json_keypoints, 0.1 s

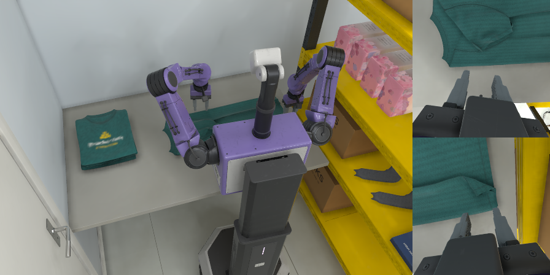R 448 -335 97, 0 0 -100, 5 -100 0, 43. L 448 145 242, 0 0 -100, -18 -98 0, 44. Base. Camera -775 395 1423, 65 -15 -75, -22 -97 0
{"right": {"points": [447.8, -335.6, 217.3, 446.4, -304.0, 97.3, 449.8, -367.0, 97.2]}, "left": {"points": [448.2, 144.2, 361.7, 442.7, 113.5, 241.6, 454.2, 175.9, 241.9]}, "base": [0.0, 0.0, 0.000]}

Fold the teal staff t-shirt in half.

{"right": {"points": [451.1, -326.2, 217.2, 449.0, -294.6, 97.3, 453.8, -357.5, 97.2]}, "left": {"points": [448.9, 140.8, 361.7, 443.3, 110.1, 241.6, 455.0, 172.5, 241.9]}, "base": [2.8, 0.0, -0.018]}
